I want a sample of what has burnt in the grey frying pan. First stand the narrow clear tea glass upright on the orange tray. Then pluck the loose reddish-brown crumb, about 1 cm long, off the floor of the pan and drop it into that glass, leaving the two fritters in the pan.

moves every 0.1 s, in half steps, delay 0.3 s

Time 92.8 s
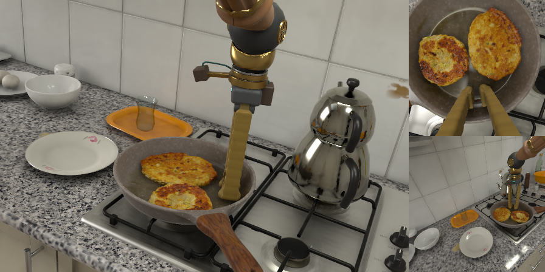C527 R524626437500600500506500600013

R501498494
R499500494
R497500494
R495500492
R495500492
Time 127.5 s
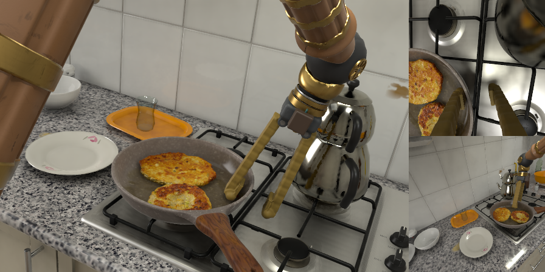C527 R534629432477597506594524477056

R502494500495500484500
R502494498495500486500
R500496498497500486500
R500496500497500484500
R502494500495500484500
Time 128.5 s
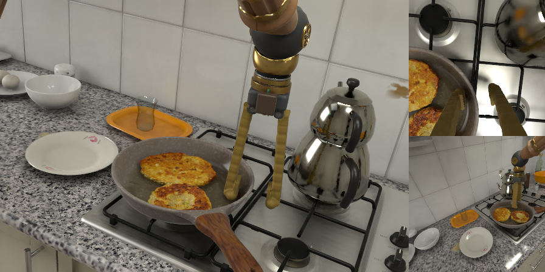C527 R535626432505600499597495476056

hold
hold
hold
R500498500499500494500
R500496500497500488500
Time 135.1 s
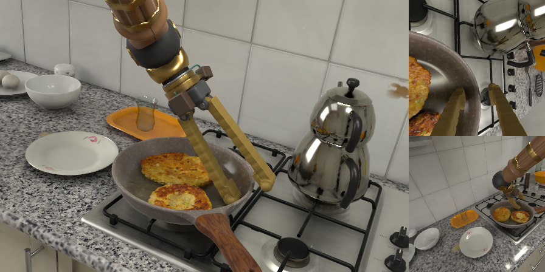C527 R533619426563574477570433474056

hold
hold
hold
hold
hold
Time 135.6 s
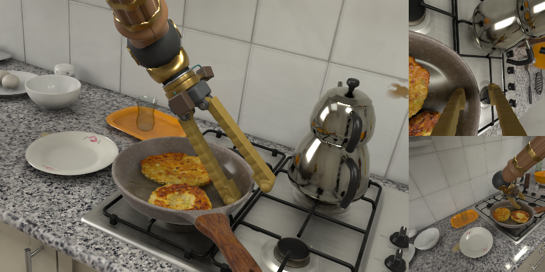C527 R533619426563574477570433474056

hold
hold
R502498502500498500500
R504496502500496502500
R506496503500496502500
R506496503500496500500
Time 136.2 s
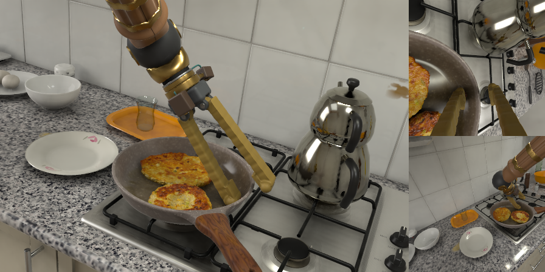C527 R533619426563574477570433475056

R504498502500496500500
R504498502502496500500
R504496504502496502500
R504496504500496502500
R506498503
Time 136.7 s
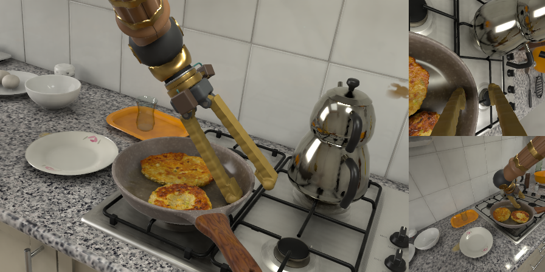C527 R534618427563575480572434477056

R506498503500496500500
R506496504
R504496504500496500500
R504496502
R504498502502498500500
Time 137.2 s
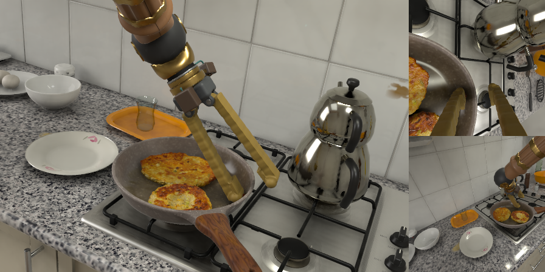C527 R535618428562576482573435479056

hold
R504500500500498500500
hold
hold
hold
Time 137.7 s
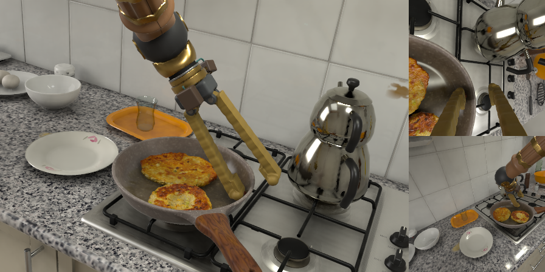C527 R536617429562576484574436480056

R502498498
R502498496502504500500
R500498496502506502500
R500496496502504502500
R501496494502504502500
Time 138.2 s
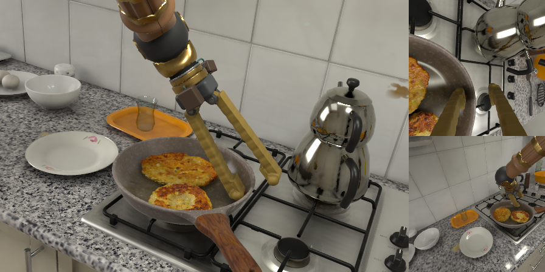C527 R536617429562577484574436481056

R501496494500504502500
R502496496500502502500
R502498496500502504500
R500496496502504504500
R500496496502504502500
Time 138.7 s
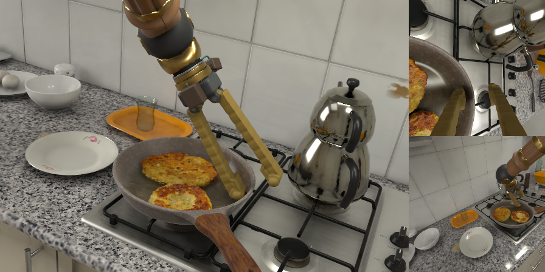C527 R536616427560578482575438477056

R501498494500502502500
R503498494500504502500
R503498494502504504500
R501498494
R501496494500502502500
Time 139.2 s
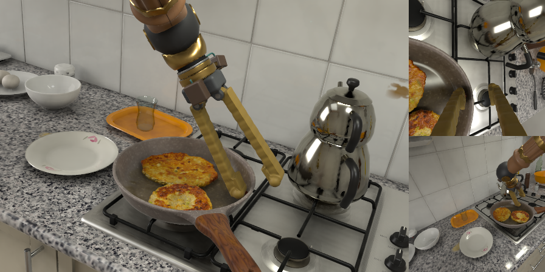C527 R536616426557580481576440474056

hold
hold
hold
hold
hold
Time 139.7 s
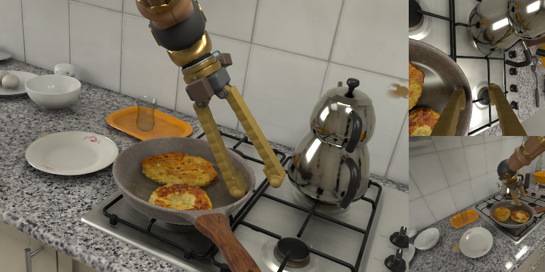C527 R536615425554582481577442472056

R500500496500502500500
R499500494500504500500
R499500494500504500500
R499500494500504498500
R499500494500506498500
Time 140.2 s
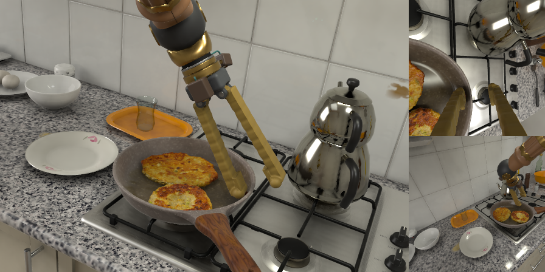C527 R536615425554582480576442471056

R499500494498506500500
R499500492498504500500
R499500492500504498500
R499500494500506498500
R499500494498506500500
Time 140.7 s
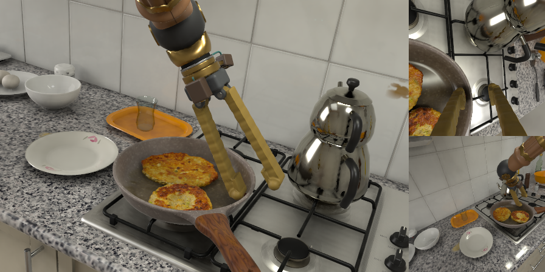C527 R535615423553581477575442468056

R499500494498504500500
R499500494500504500500
hold
hold
hold
